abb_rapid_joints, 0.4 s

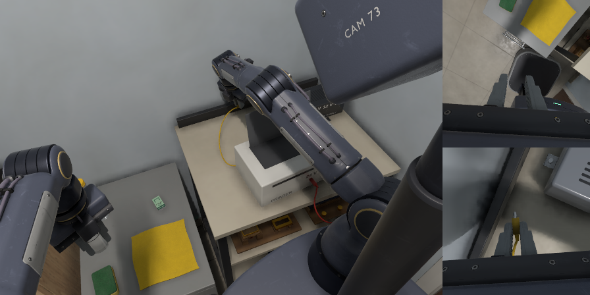R joints -14 72 -47 44 9 61 70, 696 -293 73, 15 -28 -95, -96 -26 -7, 11. L joints -81 -18 -68 110 -36 85 36, 333 299 268, -2 1 -100, 26 -97 -1, 27. Torso joints 507. Base. Camera -61 205 825, 60 -32 -74, -54 -83 -9
T_ROB_R: MoveAbsJ [-13.5,71.6,-46.7,44.0,8.7,60.5,69.9], vmax, fine, tool0;
T_ROB_R: g_MoveTo 10.5;
T_ROB_L: MoveAbsJ [-81.3,-17.9,-68.3,110.2,-36.3,84.9,36.2], vmax, fine, tool0;
T_ROB_L: g_MoveTo 26.7;
Set_torso [506.8];
Set_base [0.0,0.0,0.0];

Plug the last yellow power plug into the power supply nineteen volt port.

T_ROB_R: MoveAbsJ [-12.2,63.3,-44.1,49.2,9.0,62.7,59.3], vmax, fine, tool0;
T_ROB_R: g_MoveTo 0.0;
T_ROB_L: MoveAbsJ [-81.3,-17.9,-68.4,110.2,-36.3,84.8,36.2], vmax, fine, tool0;
Set_base [0.2,-0.1,0.0];
